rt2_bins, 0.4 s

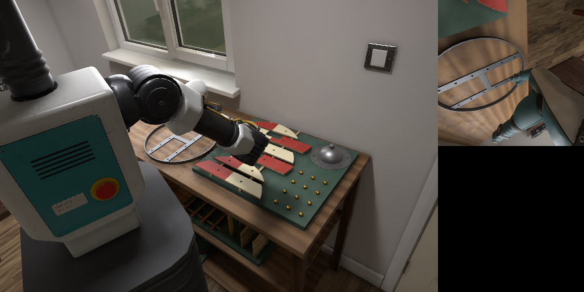R 477 -406 177, 85 -26 -46, -18 67 -72, 96, tips 15 -12 123, 23 106 124, 6 106 125, -10 40 67, -21 39 60. Base. Camera -531 -53 814, 72 -35 -60, -51 -85 -11

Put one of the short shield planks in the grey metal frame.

0 59 84 87 143 222 99 0 128 128 128 128 128 128 128 128 128 128 128 128 128 128 128 128 128 128
